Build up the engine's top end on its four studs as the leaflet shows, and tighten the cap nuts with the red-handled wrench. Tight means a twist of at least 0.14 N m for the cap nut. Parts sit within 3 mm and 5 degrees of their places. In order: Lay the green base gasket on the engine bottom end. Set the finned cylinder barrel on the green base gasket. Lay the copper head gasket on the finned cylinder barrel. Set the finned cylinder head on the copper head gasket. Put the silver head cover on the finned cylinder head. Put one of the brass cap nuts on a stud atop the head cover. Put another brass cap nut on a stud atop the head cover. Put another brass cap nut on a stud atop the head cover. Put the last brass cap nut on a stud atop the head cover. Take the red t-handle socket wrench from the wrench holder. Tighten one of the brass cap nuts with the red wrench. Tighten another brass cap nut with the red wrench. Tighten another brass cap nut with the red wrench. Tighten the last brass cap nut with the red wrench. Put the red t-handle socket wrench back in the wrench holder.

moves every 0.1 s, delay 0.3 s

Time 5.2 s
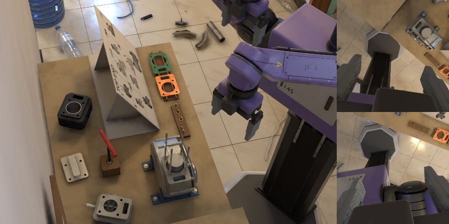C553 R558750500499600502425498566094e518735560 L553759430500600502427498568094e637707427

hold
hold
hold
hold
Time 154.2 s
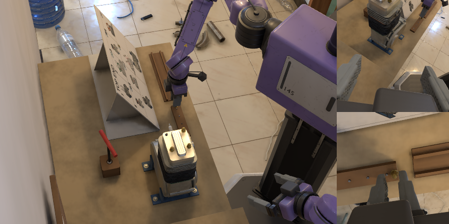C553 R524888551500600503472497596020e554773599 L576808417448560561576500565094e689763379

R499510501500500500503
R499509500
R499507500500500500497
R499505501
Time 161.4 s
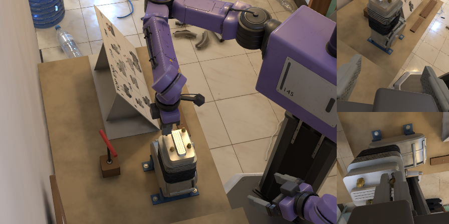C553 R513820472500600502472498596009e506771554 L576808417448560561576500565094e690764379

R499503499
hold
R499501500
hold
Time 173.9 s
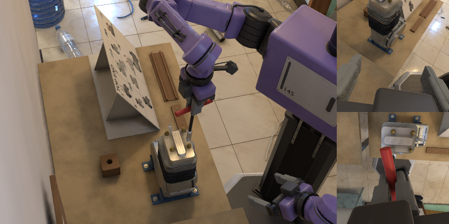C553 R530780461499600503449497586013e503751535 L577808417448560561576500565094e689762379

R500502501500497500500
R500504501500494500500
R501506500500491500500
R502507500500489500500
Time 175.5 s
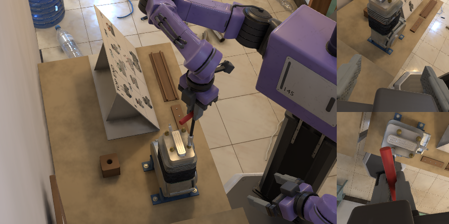C553 R530785461499600502428497570013e503753536 L576808417448560561576500565094e689762379

hold
R501501501
R501502501
R500503501
R500504500
R500503499
R500503499
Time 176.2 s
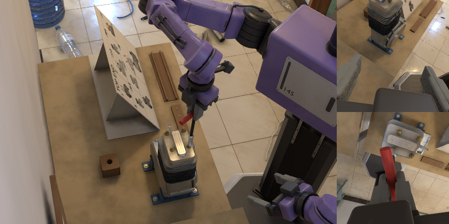C553 R531786461499600502428497570013e503753536 L576808417448560561576500565094e689762379

hold
hold
hold
hold
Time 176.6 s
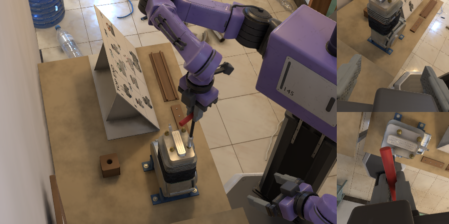C553 R531787461499600502428497570013e503754536 L576808417448560561576500565094e689762379

R500500501
R500501501
R500502501
R500502500
R500502500
hold
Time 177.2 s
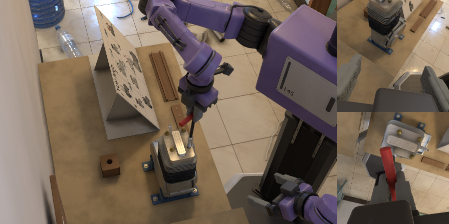C553 R530787461499600502428497570013e503754537 L576808417448560561576500565094e689762379

hold
hold
R500500500500508500500
R499500501500517500500
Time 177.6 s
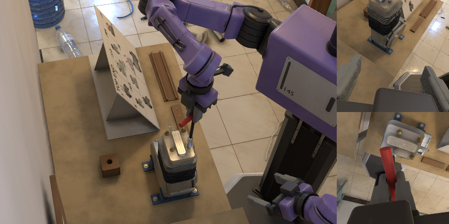C553 R530788461499600502428497570013e503754537 L576808417448560561576500565094e689762379

R499500501500531500500
R499499500500541500500e499506498
R499499500500548500500
R500499500500551501500
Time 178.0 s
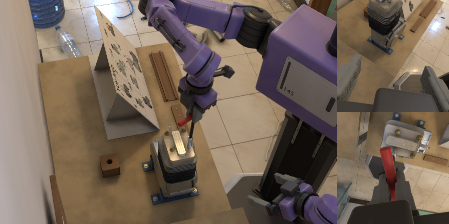C553 R530788462499600502441498581013e503755537 L576808417448560561576500565094e689762379

R500499500500551501500
R500499500500551501500
R500499501500551501500e498508497
R500499501500552501500
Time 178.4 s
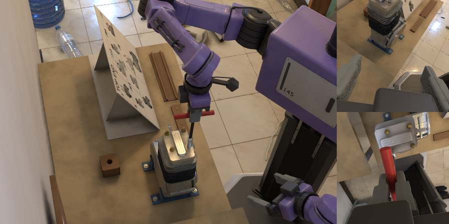C553 R531788461501600503494497600013e503757536 L576808417448560561576500565094e689763379

R500500501500552501500
R500500500500552500500
R500500500500551500500
R500500500500550500500
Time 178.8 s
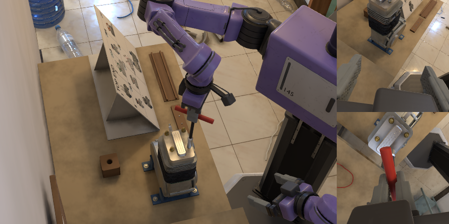C553 R532788461502600502552498585013e502759535 L576808417448560561576500565094e689763379

R500500500500542500500
R500499501500533500500
R500499501501520501500
hold
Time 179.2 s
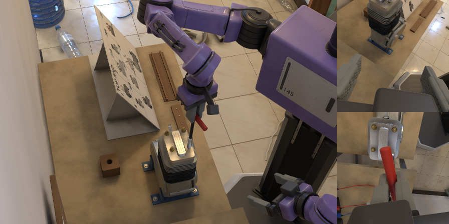C553 R532788460503600500590498543013e502761534 L576808417448560561576500565094e689763379

hold
hold
hold
R500499501500507500500e499505498
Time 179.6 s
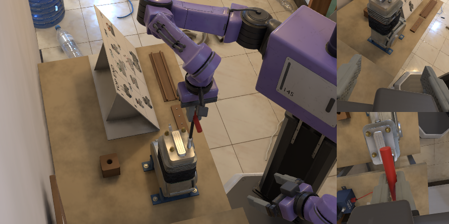C553 R532788460502600500596498527013e502761534 L576808417448560561576500565094e689763379

R500499500500517500500
R501500500500535500500
R501500500500550500500
R501500500500560500500
R501500500500563500500
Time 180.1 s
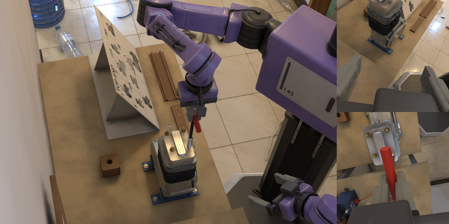C553 R531788460502600500599498516013e501763533 L576808417448560561576500565094e689762379

R501500500500564500500e500504498
R500500500500564500500e500501500 Le501502500
R500500500500565500500e500499502
R500499501500565500500
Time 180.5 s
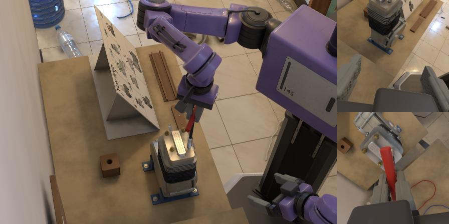C553 R531788459501600498587498450013e501765532 L576808417448560561576500565094e689763379

R501499501500565500500e500500501
R501499501500565500500
R501500500500564500500e500498501
R500500500500564500500
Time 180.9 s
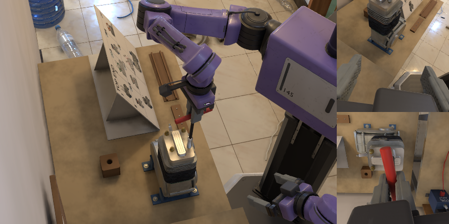C553 R530788459500600498529498404013e501765532 L576808417448560561576500565094e690764379

R500500500500564499500e500497501
R500500500500565499500
R500500500501565499500e500499500
R501500500501563500500
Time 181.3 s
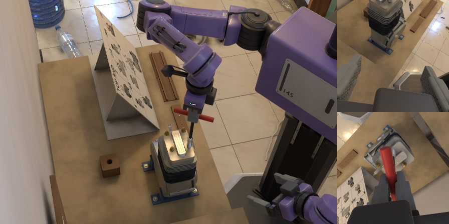C553 R530788460498600498456497410013e501765532 L576808417448560561576500565094e690763379

R501499500501552500500
R501499500500537500500
R500497500
R500496501500506500500
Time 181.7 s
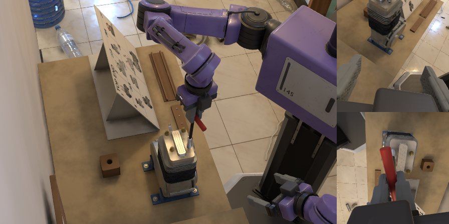C553 R529789460498600500407498464013e501766532 L576808417448560561576500565094e690764379

R500493501500499500500
R500492501
R500494500
R500496500500500500500
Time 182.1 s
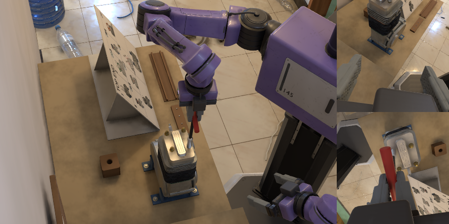C553 R529788461498600501401498486013e501766531 L576808417448560561576500565094e690763379

hold
hold
hold
R501499501500489500500
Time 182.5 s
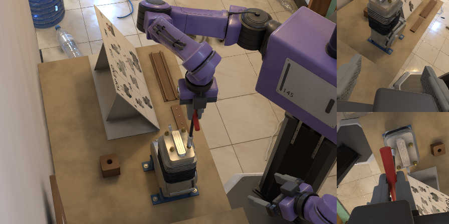C553 R529786461498600501401498485013e501765531 L576808417448560561576500565094e690763379

R501499501500476500500
R501499501500459500500
R501499501500447500500
R501499501500440500500
